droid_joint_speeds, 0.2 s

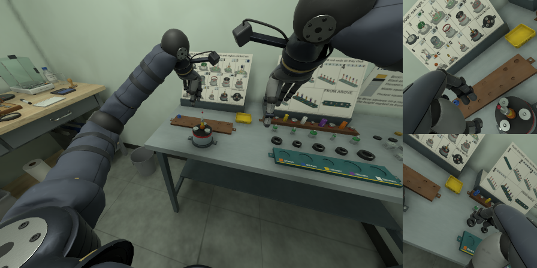R joints 119 18 -80 97 -97 97 -104, 495 6 270, 0 0 -100, 100 5 0, 96, tips 15 -12 123, 21 106 124, 4 106 125, -13 107 122, -28 104 102. L joints 83 44 -46 97 57 -106 43, 587 274 212, -1 0 -100, -99 -15 1, 29, tips 15 -25 124, 23 -68 125, 7 -70 125, -10 -40 66, -22 -39 60. Torso joints 604. Camera 129 35 447, 71 33 -62, 42 -91 0

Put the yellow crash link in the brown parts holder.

[0.00, 0.01, 0.00, 0.00, 0.00, 0.00, 0.00, 0.00, 0.000, 0.000, 0.000, 0.000, 0.000, 0.000, 0.000, 0.000, 0.000, 0.000, 0.000, 0.000, 0.000, 0.000, 0.000, 0.06, -0.19, -0.08, -0.15, -0.12, 0.00, 0.05, 0.73, 0.002, -0.011, -0.005, 0.000, 0.017, -0.002, 0.001, 0.017, -0.005, 0.000, 0.000, 0.000, 0.000, 0.000, 0.000, 0.000]
